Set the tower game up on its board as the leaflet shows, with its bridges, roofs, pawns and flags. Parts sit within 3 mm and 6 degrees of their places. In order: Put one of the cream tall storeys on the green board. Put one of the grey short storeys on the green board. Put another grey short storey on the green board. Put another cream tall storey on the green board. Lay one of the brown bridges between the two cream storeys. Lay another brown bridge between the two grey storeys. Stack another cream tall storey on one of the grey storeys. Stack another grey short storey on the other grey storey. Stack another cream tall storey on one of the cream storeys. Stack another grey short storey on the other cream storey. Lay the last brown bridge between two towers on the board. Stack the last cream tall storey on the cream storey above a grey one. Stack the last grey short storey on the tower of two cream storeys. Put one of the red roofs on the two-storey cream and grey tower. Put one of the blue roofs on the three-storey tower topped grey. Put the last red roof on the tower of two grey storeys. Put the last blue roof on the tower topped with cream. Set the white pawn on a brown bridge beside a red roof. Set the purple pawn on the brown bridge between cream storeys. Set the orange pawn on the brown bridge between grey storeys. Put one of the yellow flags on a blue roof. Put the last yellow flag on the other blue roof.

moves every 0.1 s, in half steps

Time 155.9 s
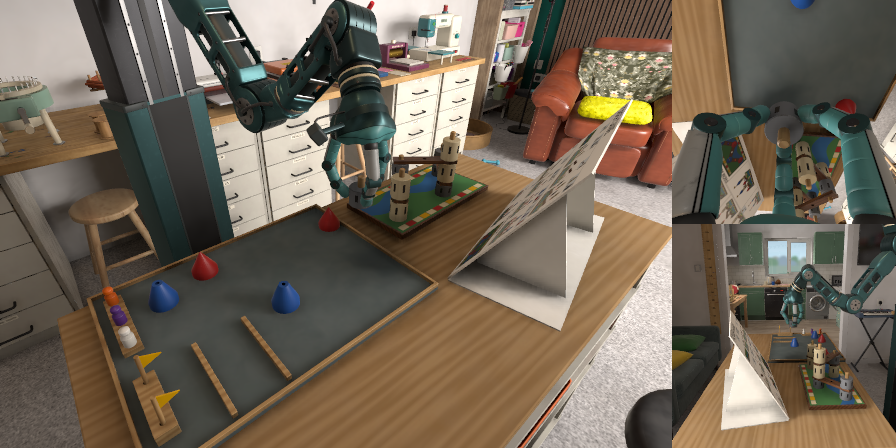C534 R507570384501600499474501597035t500474652i522513652m478513653e459550434

R565484615502494502500
R565486613502494500500
R563492611502496500500
R559498607502496500500
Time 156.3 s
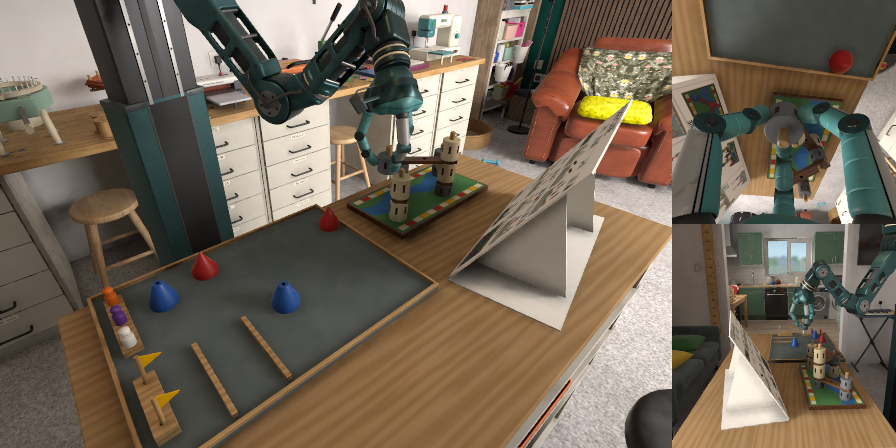C534 R521568409500600500471500596035t500474652i522513652m478513653e467549445

R550508592502496500500
R539518566500496500500
R522522535
R507522512
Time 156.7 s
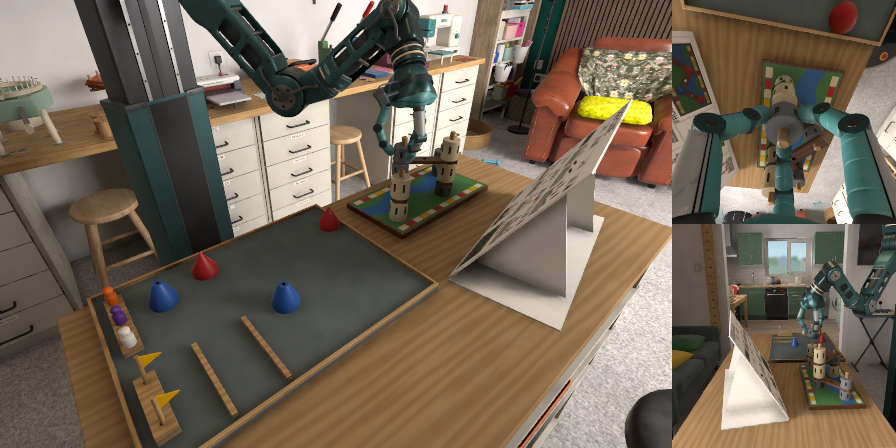C534 R530571424500600500468500595035t500474652i522513652m478513653e470549453

R500518500
R500512498
hold
hold
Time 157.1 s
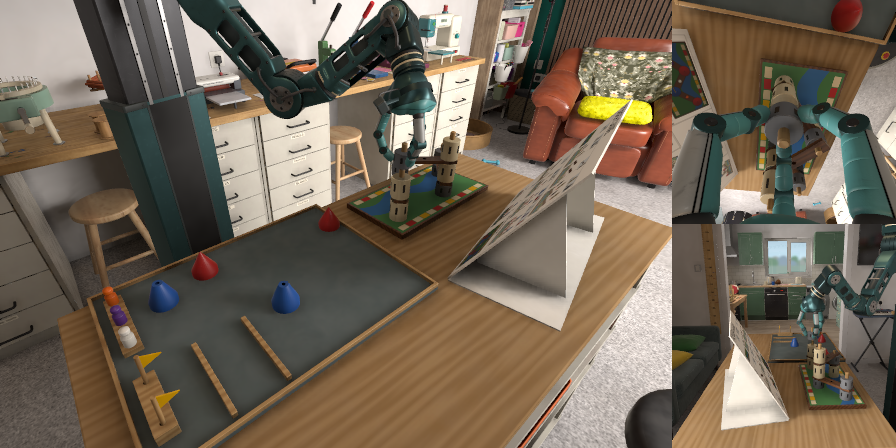C534 R530573424500600500468500595035t500474652i522513652m478513653e469549453

hold
R498502500
R498506500
R498510500
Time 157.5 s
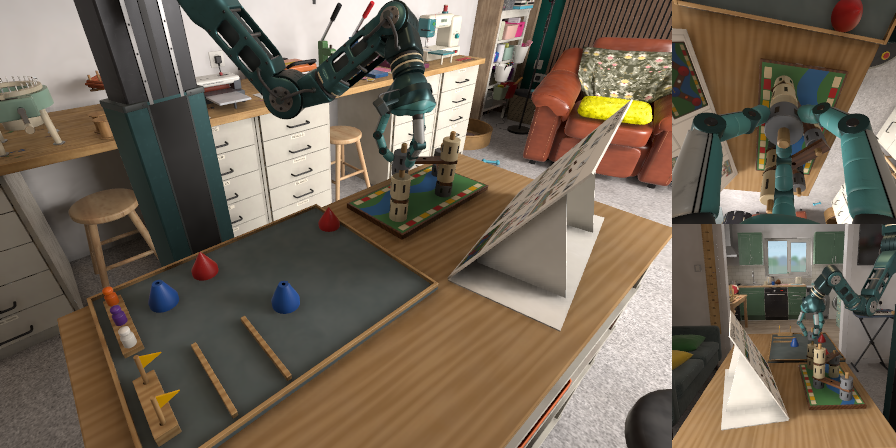C534 R530574424500600500468500595035t500474652i522513652m478513653e469550453

R500512500
R500510500
R500508500
R500510500
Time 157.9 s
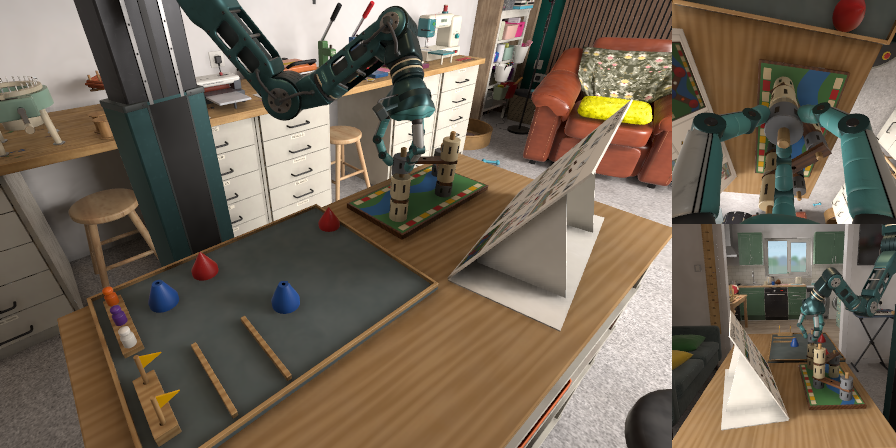C534 R529576424500600500468500595035t500474652i522513652m478513653e468550454

R500510500
R500510502
R500510500
R500510500
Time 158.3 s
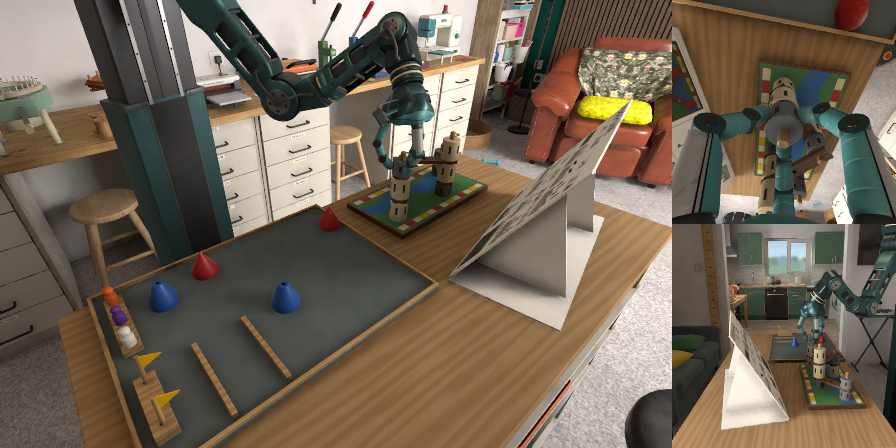C534 R530578424500600500468500595035t500474652i522513652m478513653e467551454

R500510500
R500510500
R500510500
R500512500
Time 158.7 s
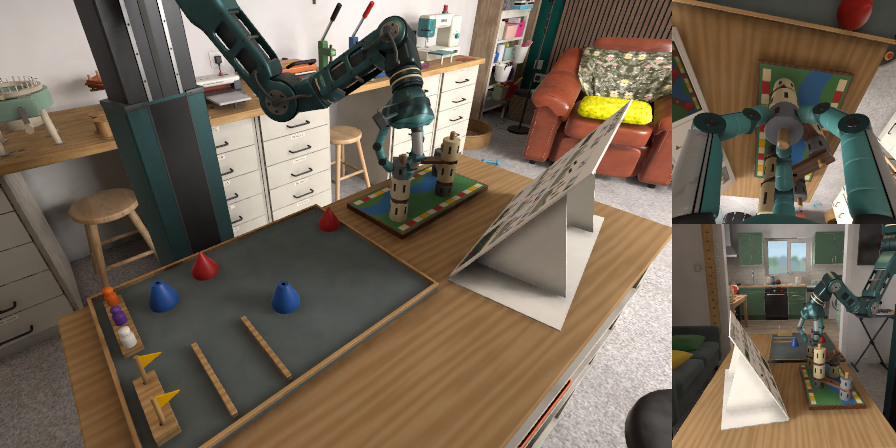C534 R530580424500600500468500595034t500475652i522513652m478513653e466551454

R500500500
hold
hold
hold
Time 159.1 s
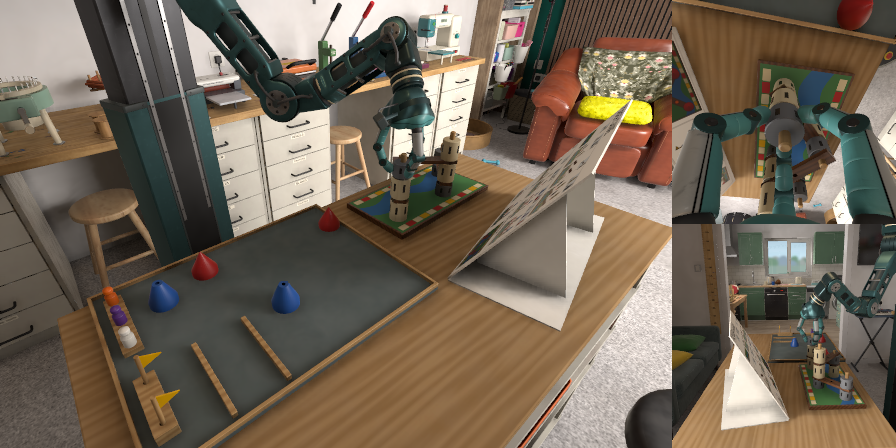C534 R530580424500600500468500595034t500475651i522513652m478513653e466551454

R498498500
hold
Rt500505498i492496497m509495496
Rt500501500i499499500m502499500
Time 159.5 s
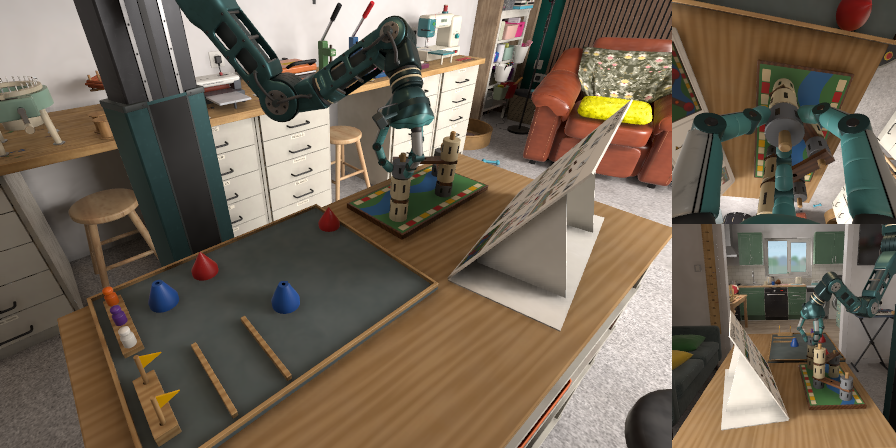C534 R530580424500600500468500595034t500475651i522513652m478513653e466551454

Rt500499500i501500500m499500500
Rt500498500i501501500m499501500
Rt500498500i501501500m499501500
Rt500497500i502501500m498501500
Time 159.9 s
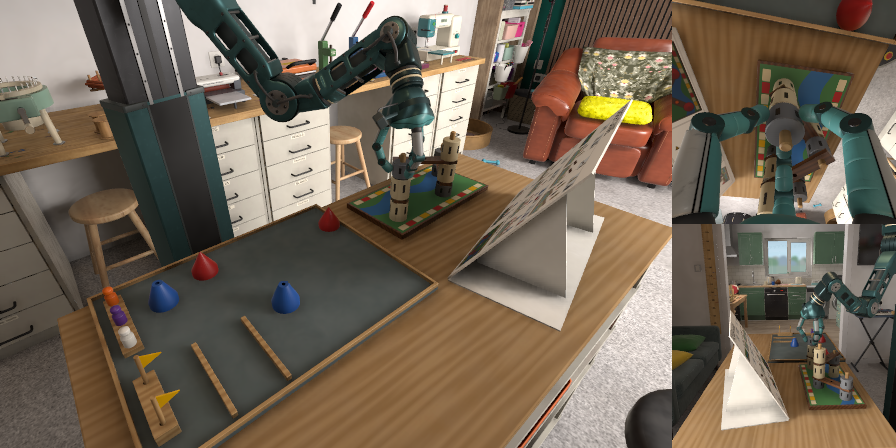C534 R530580424500600500468500595038t500473652i524514653m476514653e466551454

Rt500495500i505503499m494503499
Rt500495500i504503499m495503499
Ri504502500
Rt500498501m499501500
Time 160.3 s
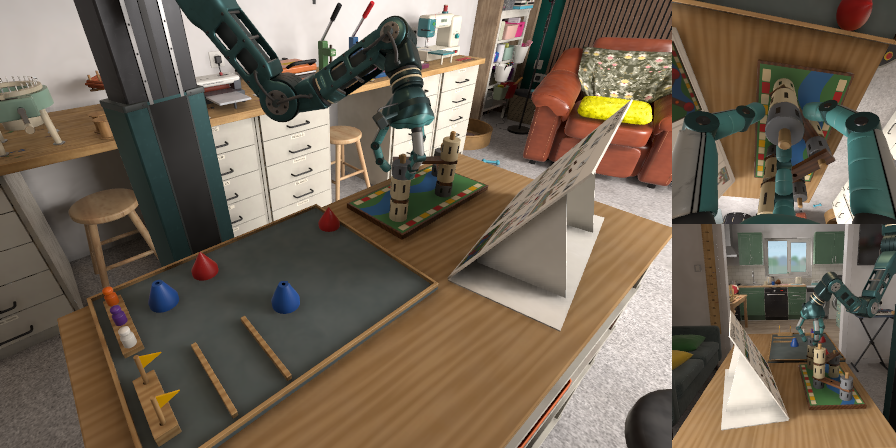C534 R530580424500600500468500595049t500468652i528516652m471517652e466551454

R498494500
R500480500
R500462500
R500442500
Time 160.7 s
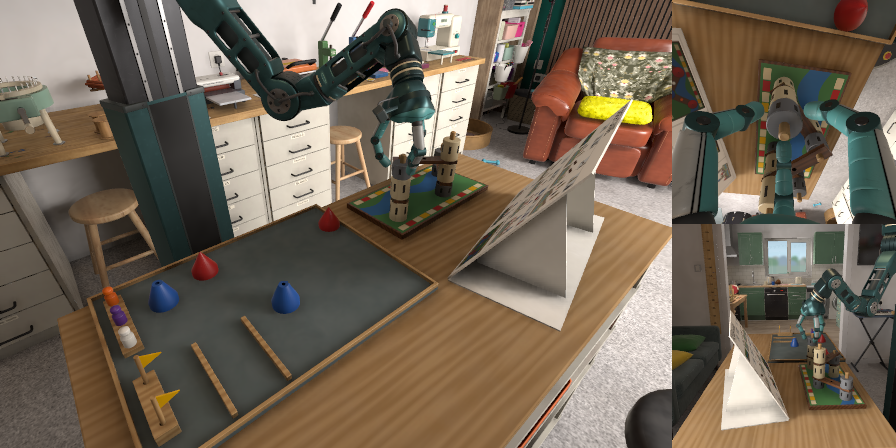C534 R529576424500600500468500595050t500467653i529517652m471517652e468550454

R488438499500506496500t500496500i503502500m497502500
R458458494498516492500
R423486490495528486500
R393516489495538484500
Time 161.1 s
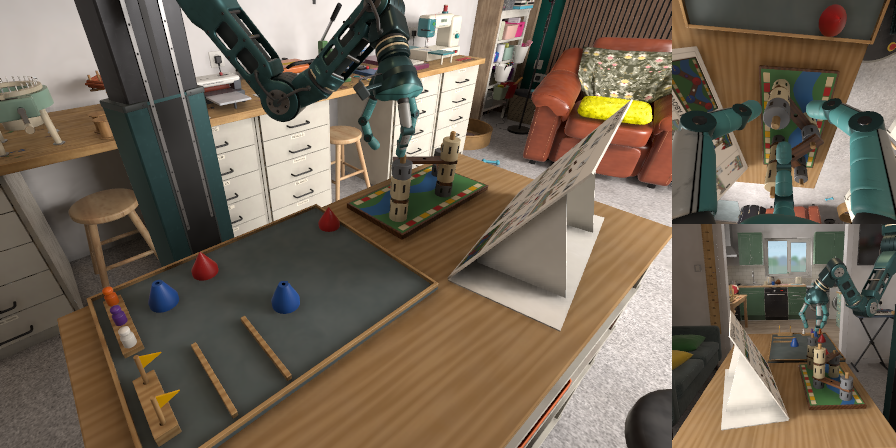C534 R521567423506600498479504598057t500463653i531518652m468518652e465552453

R377542488495546484500
R379564486498546492500
R395580487502540500500
R423590490506530508500
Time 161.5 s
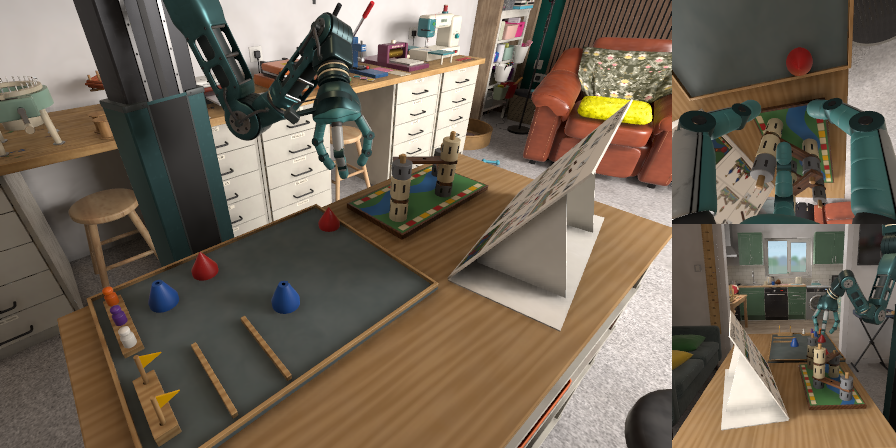C534 R497579420513599493511505599057t500463653i532518652m468518652e443564457

R452582494509520514500
R478554497511510518500
R494526498509504516500
R502512498504500510500
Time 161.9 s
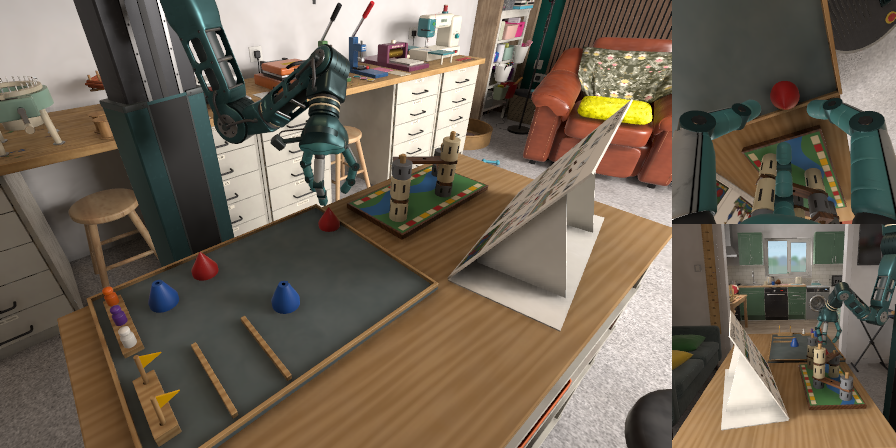C534 R490591419502600499521500598057t500463653i532518652m468518652e438565457

R500506500
hold
hold
hold
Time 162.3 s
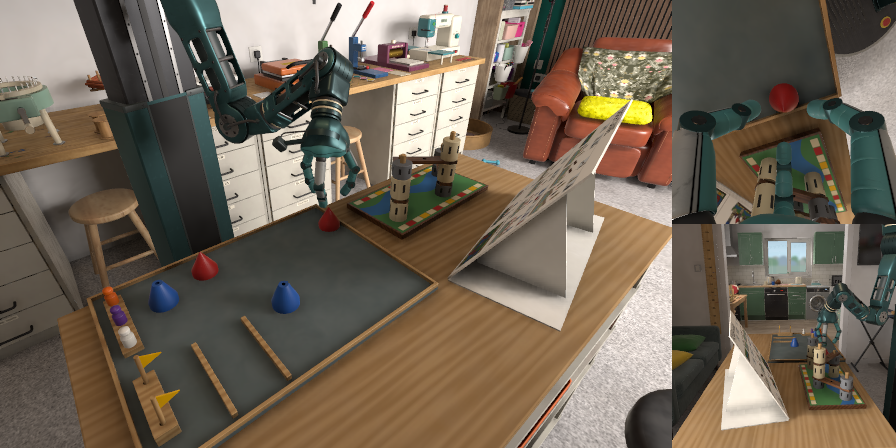C534 R490592419500600500520500598057t500463653i532518652m468518652e439565457

hold
R502510500
R502522500
R502538500
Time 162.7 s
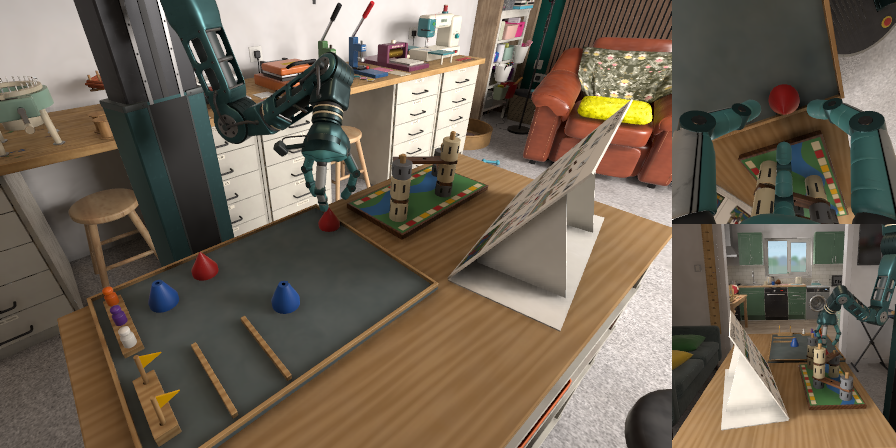C534 R490595419500600500520500598057t500463653i532518652m468518652e438565457

R502550500
R502550500
R502542500t500503500i498499500m502499500
R500530500t500505500i493496500m507496500
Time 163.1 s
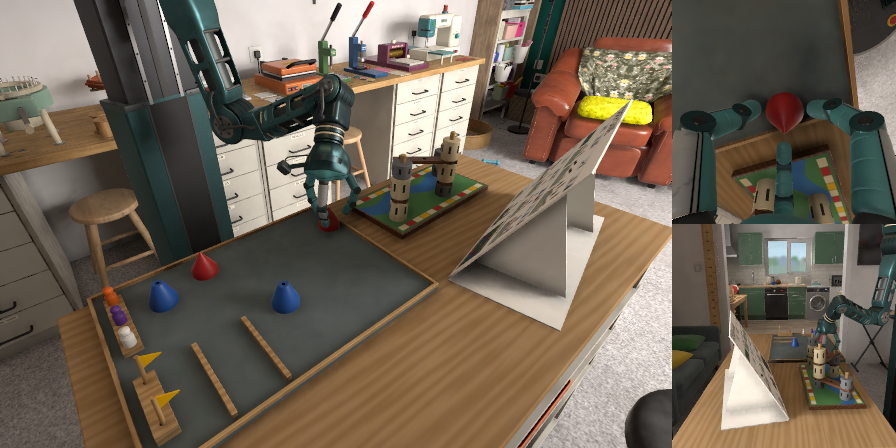C534 R491605419500600500520500598056t500464653i531518652m469518652e435566459

R500518502t500505500i491495500m509495500
Rt500505500i496498500m504498500
R500502500t500505500i496498500m504498500
Rt500502499i498499499m502499499
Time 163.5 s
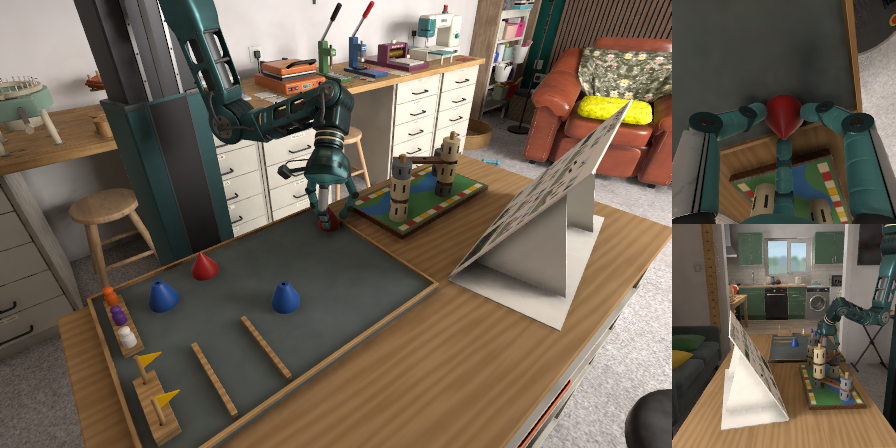C534 R491607419500600500520500598041t500471653i525514652m475514652e435566459

Rt500504498i493496498m507496498
Rt500501500i499499500m501499500
R500500492t500504499i496498499m504498499
R501498482t500503500
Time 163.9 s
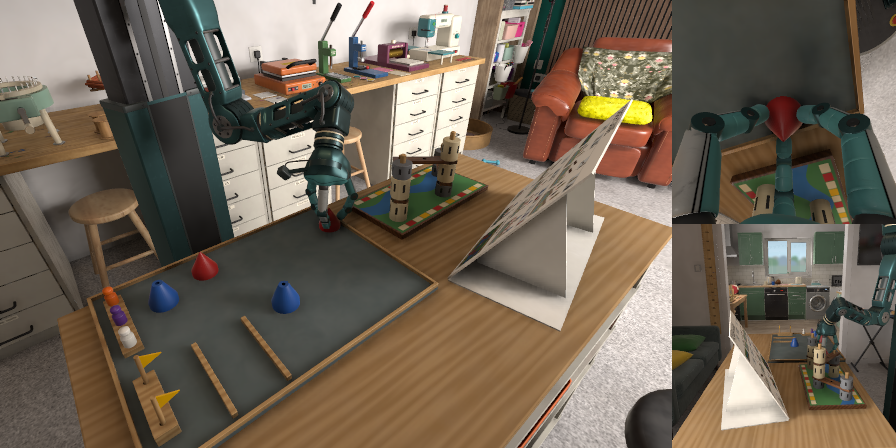C534 R491607418500600500520500598034t500474652i521512652m479512651e435566459

R504498466t500504499i496498499m503498499
R508500454t500499501i503502501m498501501
R508500448m497502501
R508500448i504502502m496502502
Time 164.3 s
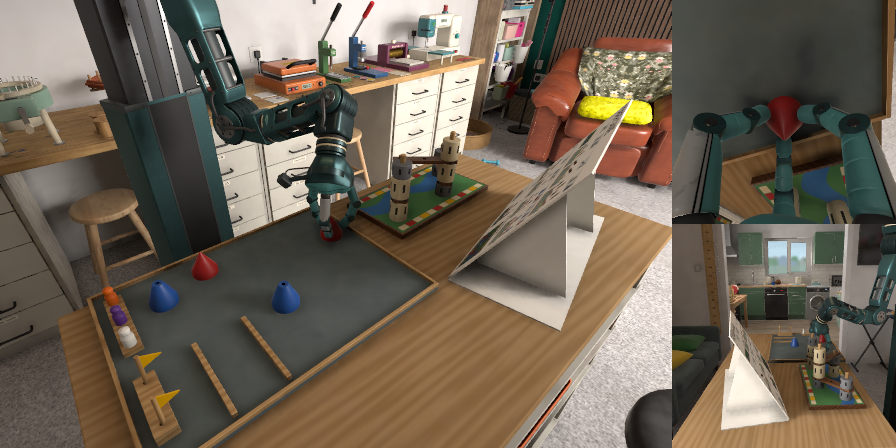C534 R492606410500600500520500598034t500474652i522513652m479512652e438565455

R504500460i502501501m498501501
R503500474t500496500i503502500m497502500
R501500488t500491501i507504500m493504500
Rt500490500i508505500m492505500
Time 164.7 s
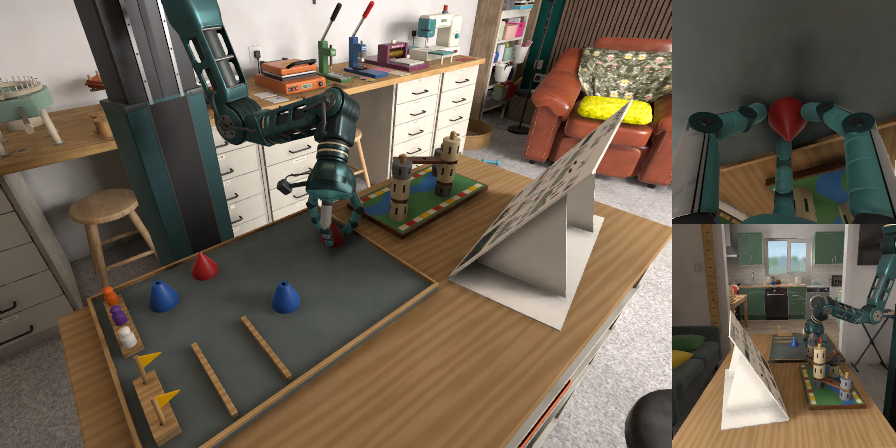C534 R493607403500600500520500598047t500468653i527516653m473515653e440564452

hold
hold
hold
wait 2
R498506500
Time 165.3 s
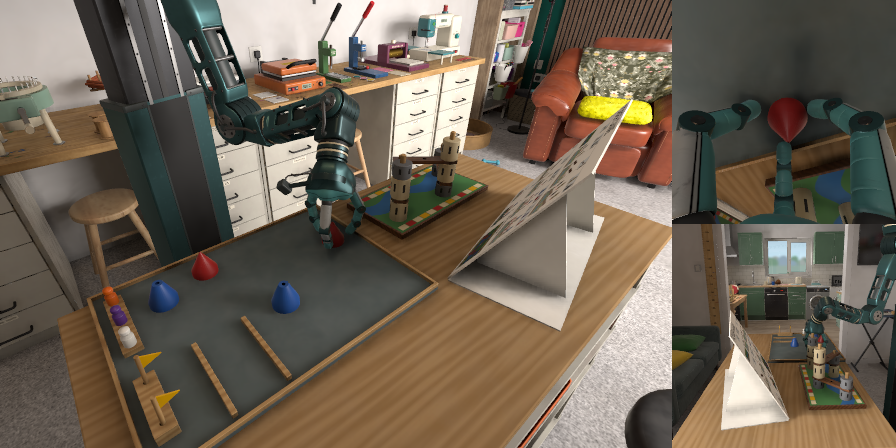C534 R493607403500600500520500598057t500463652i532519653m468518653e440564452

R496514502
R496518502
R500516500
hold
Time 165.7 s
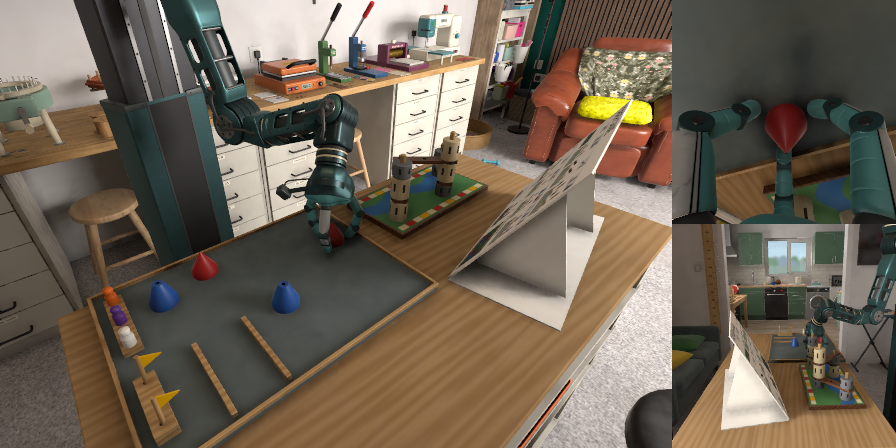C534 R492609404500600500520500598057t500463652i532519653m468518653e439564453

R500502500
Rt500502500i497498500m503498500
Rt500505500i495497500m505497500
hold
Rt500505500i495497500m505497500
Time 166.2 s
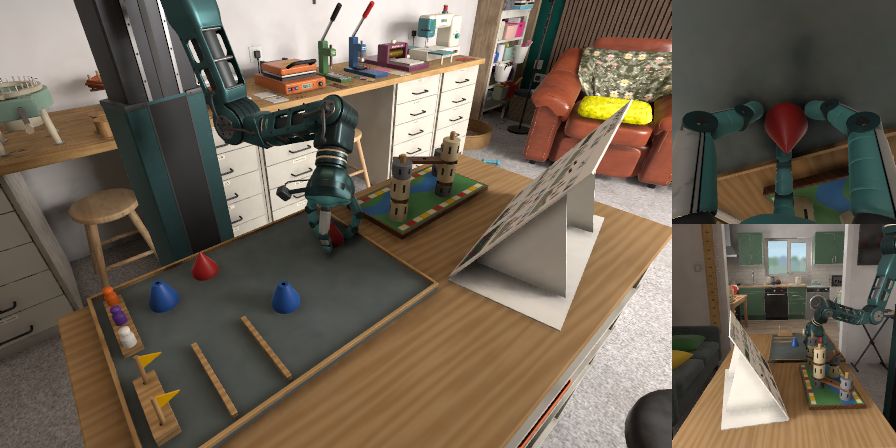C534 R492610404500600500520500598050t500467652i529517653m472516653e439564453

Rt500504500i495497500m505497500
Rt500504500i495497500m505497500
Rt500500501i499499499m501499499
Rt500503499i495497498m505497498
Rt500507497i490494496m510494496
Rt500509496i488493495m512493495
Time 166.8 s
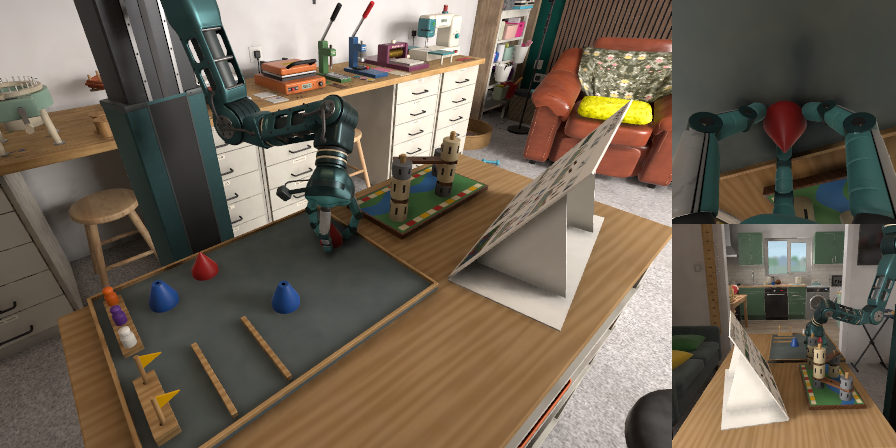C534 R492610404500600500520500598043t500470652i526515652m475515652e439564453

hold
hold
hold
R500484500
R500466500
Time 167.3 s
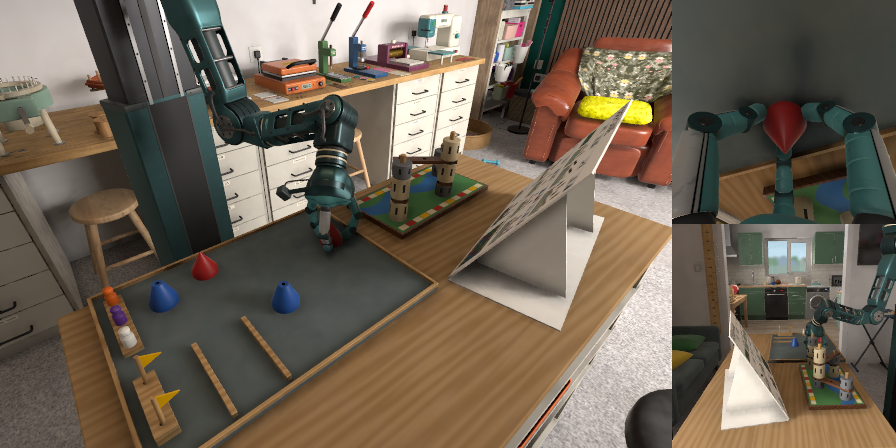C534 R492609404500600500520500598042t500471652i526515652m475514652e439564453

R506438506500496498500
R513412515500494498500
R528396533498488498500
R544394550496480496500
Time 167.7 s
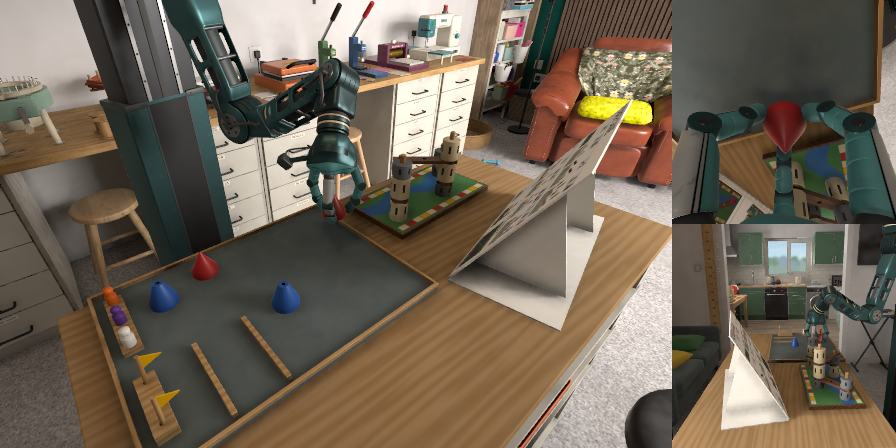C534 R495592407502600499515501599042t500471652i526515652m475514652e444563452

R559404567498474496500
R568418581500468498500
R576436589500464498500
R583450596500462500500
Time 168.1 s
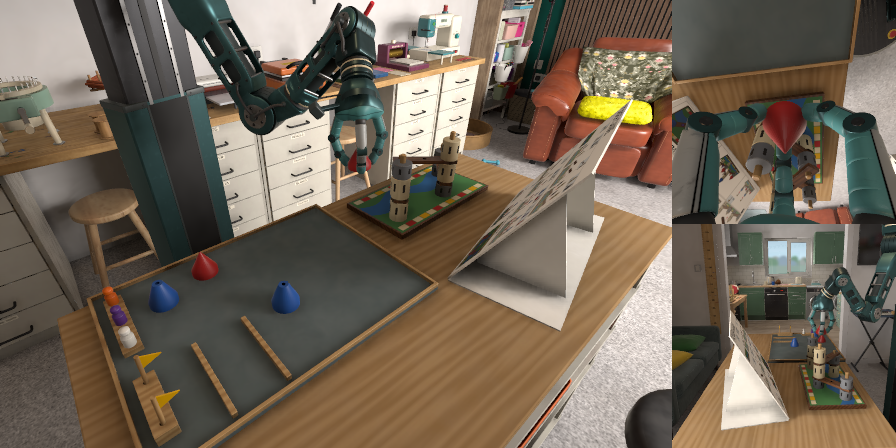C534 R509574423505600498493503600042t500471652i526515652m476514652e456558455

R585466598500462502500
R587478598502462502500
R580494592502464504500
R570510579502470504500
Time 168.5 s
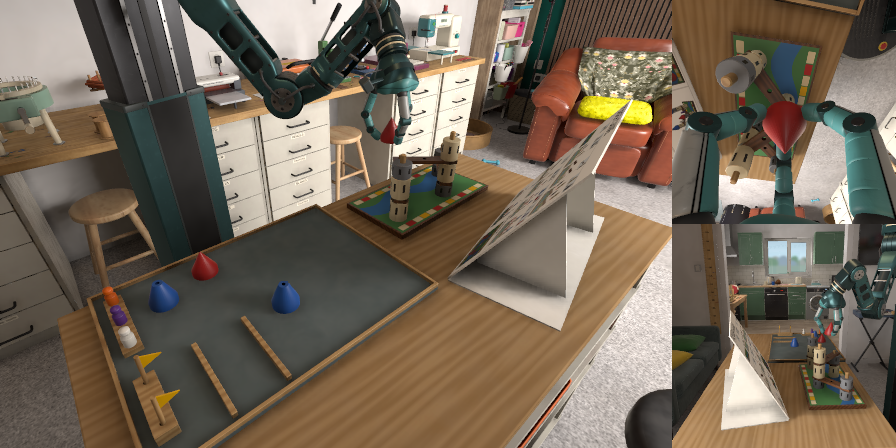C534 R527569444502600499465502594042t500471652i526515652m476514652e467552464

R546532550502480504500
R523548523502490504500
R506546506
R500534500
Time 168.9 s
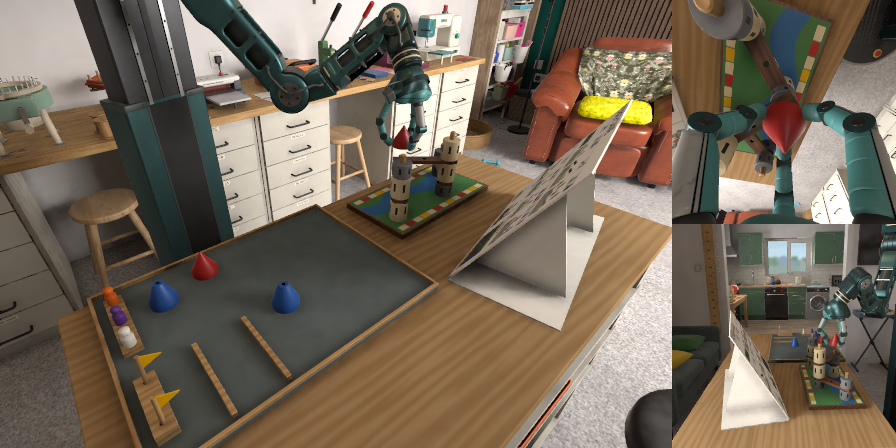C534 R534577452499600500456500590042t500471652i526515652m476514652e469551467

R498522498
R498512498
R500504500
hold
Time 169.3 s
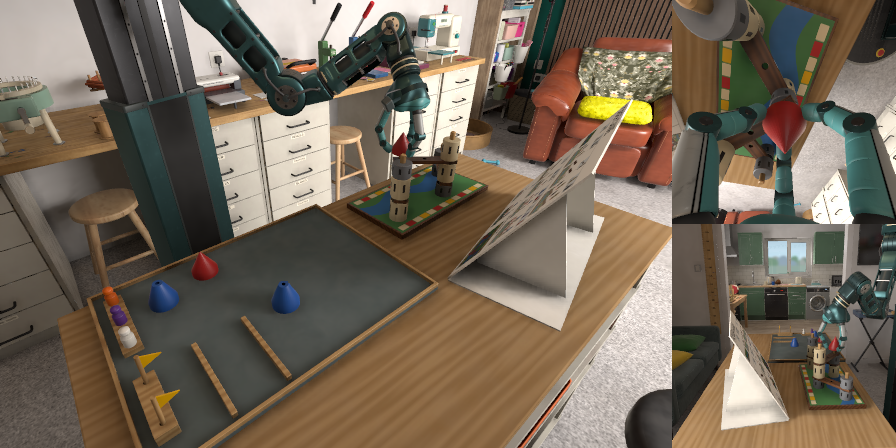C534 R534580452500600500456500590042t500470652i526515652m476514652e467552466

Ri490493496
Ri490493496m510493496
R500500500i490493496
R500504500i490493496
R500510500i490492496
R500512498500498498500i490492496m510493496
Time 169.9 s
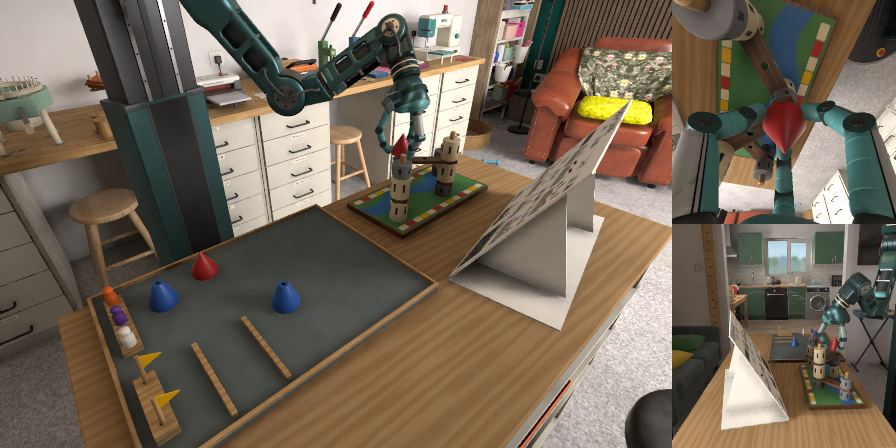C534 R534581452500600500457500590042t500471652i526515652m476514652e467552466

R500510498i490492496m510493496
R500510500500500500500i490492496m510493496
R500510500i490492496m510493496
R500510500i490492496m510493496
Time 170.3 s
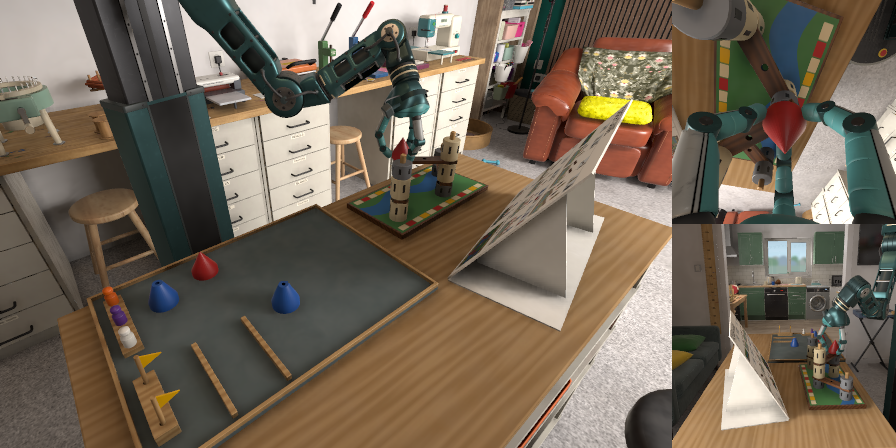C534 R534583451500600500456500590042t500470652i526515652m476514652e466553466

R500512500i490492496m510493496
R498512500i490492496m510493496
R500500500i490492496m510493496
R500498500i490492497m510493497
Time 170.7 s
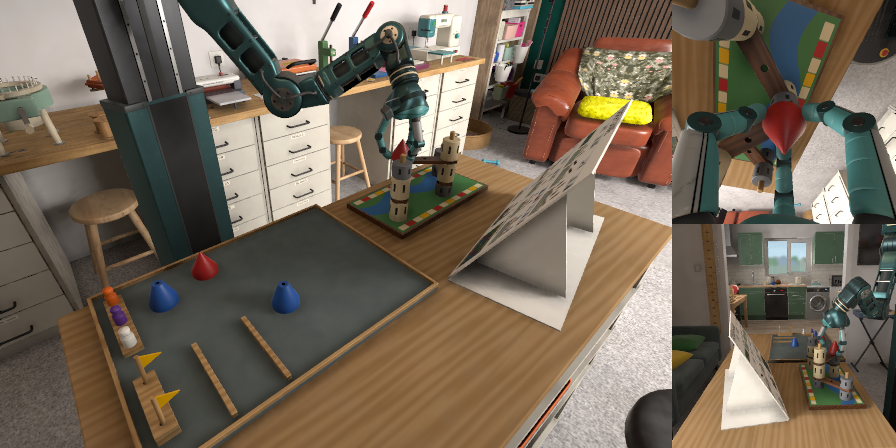C534 R533584451500600500456500590042t500470652i526515652m476514652e465553466

Ri490492496m509493496
Ri490492496m510493496
Ri490492496m509493496
Ri490492496m509493496
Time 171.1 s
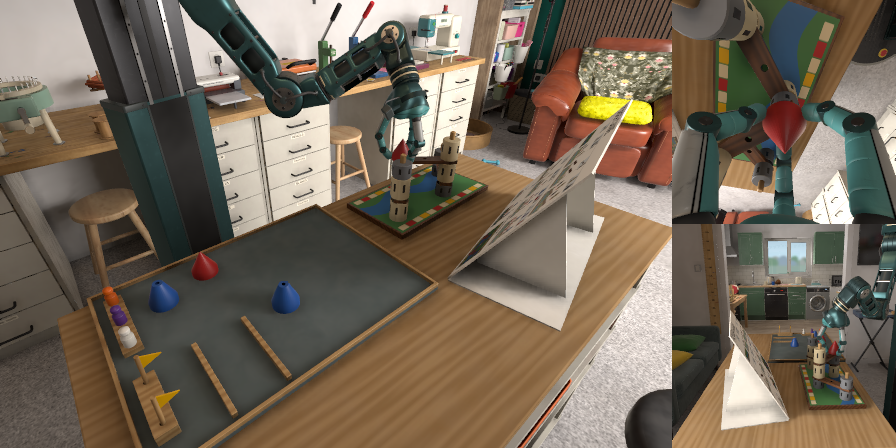C534 R534584451500600500456500590042t500470652i526515652m476514652e466553466

Rt500506498i493494497m507495497
Rt500502499i497498499m502498499
Rt500499500i501500500m499500500
Rt500499500i501501500m499501500
Rt500498500i502501500m499501500
Rt500498500i502501500m498501500
Rt500495500i504502500m495503500
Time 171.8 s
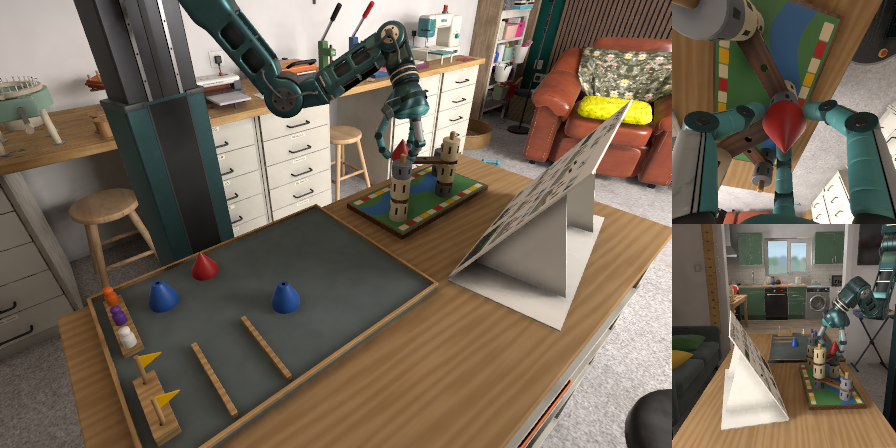C534 R534584451500600500456500590047t500468652i528516652m474515652e466553466

Rm495503500
hold
hold
R500498500
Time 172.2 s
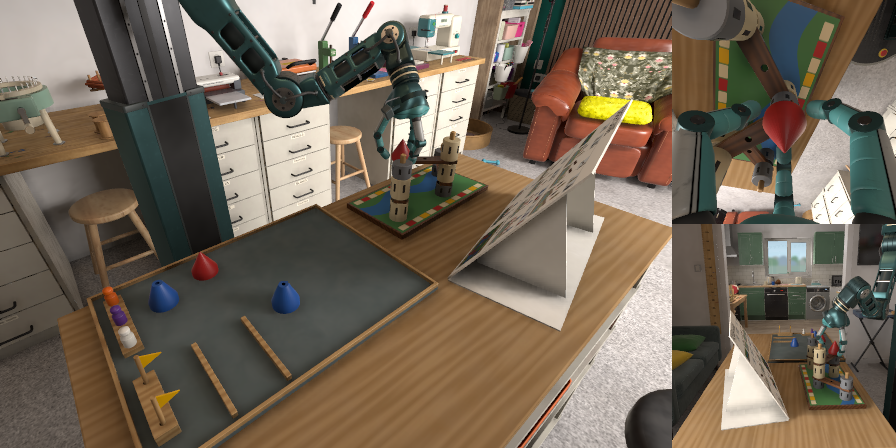C534 R534584451500600500456500590056t500463652i531518652m469518652e466553466

R500486500t500500501
R498470500
R498444500
R500426498
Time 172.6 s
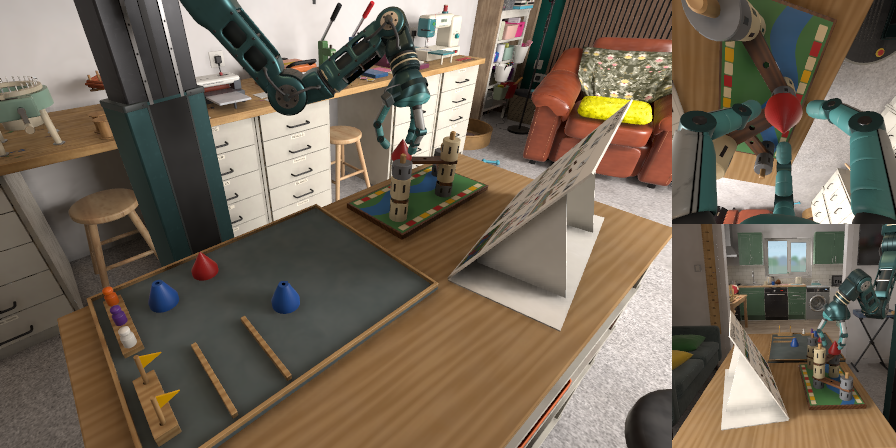C534 R534575451500600500456500590056t500463653i531518652m469518652e468552466

R493432486500502500500
R481454469500504500500
R461478442500506502500
R446494414500510502500
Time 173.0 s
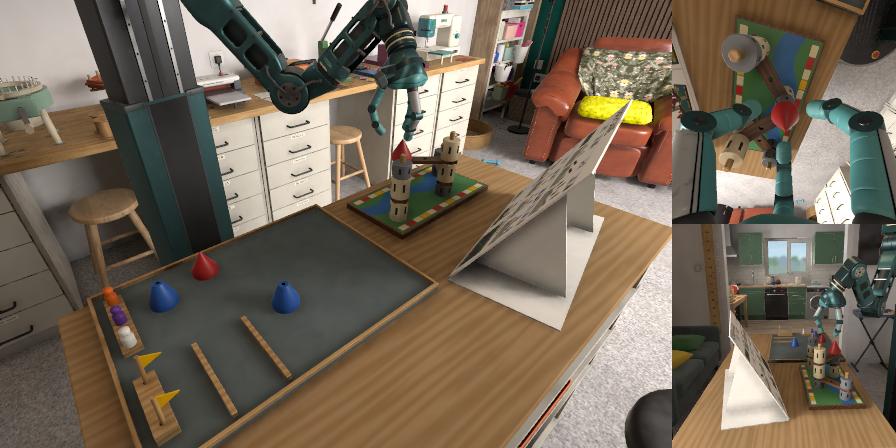C534 R528567442500600500459500591056t500463653i531518652m469518652e470550463

R433504399500512500500
R427508393500514500500
R425512391500514500500
R427514391500514502500
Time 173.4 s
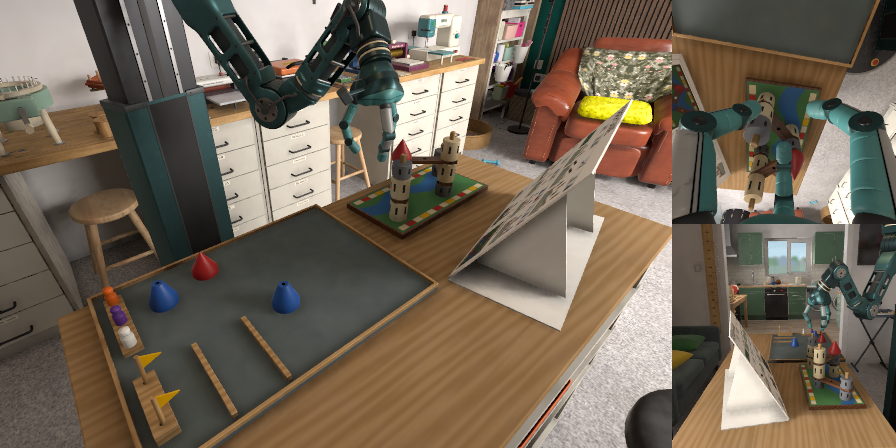C534 R512569419501600501469500595056t500463653i531518652m469518652e461555453

R429518391500512502500
R431522391498512500500
R431524393498514500500
R429526393500514500500
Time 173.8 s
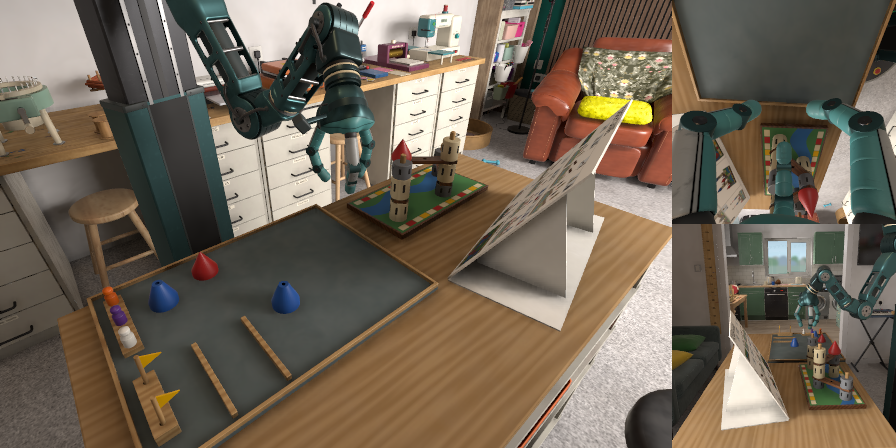C534 R497573396500600501478499598056t500463653i531518652m469518652e452557443

R429530393500514500500
R431534393498514500500
R433538395498512500500
R435542399498512500500
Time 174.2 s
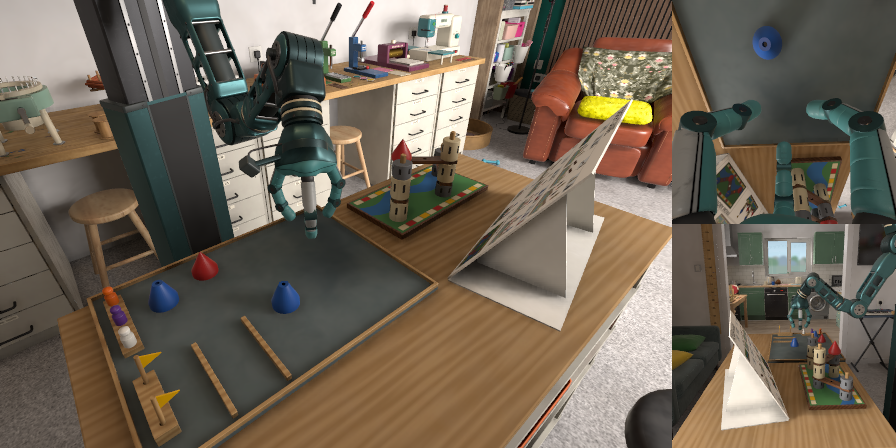C534 R482581373500600501488499599056t500463653i531518652m469518652e444557435

R442548411498512500500
R453548430498510500500
R470540457
R487528481496502500500
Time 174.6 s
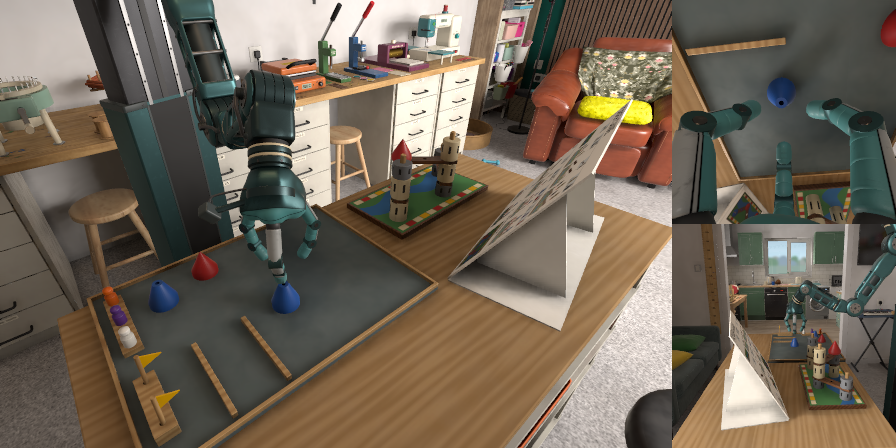C534 R473591360500600501494499600056t500463653i531518652m469518652e440557429

R498516494
R500508496
R500504498
R500502500500500500500
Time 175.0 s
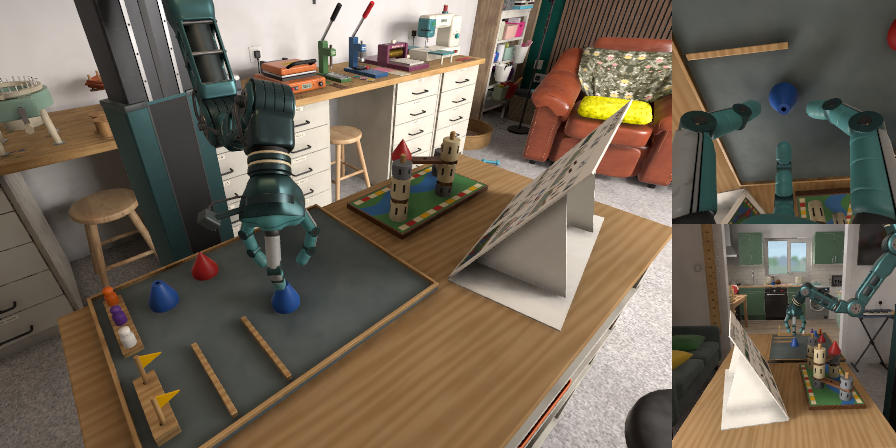C534 R473592359500600500494500600056t500463653i531518652m469518652e439557430

hold
hold
R502512500
R502526500
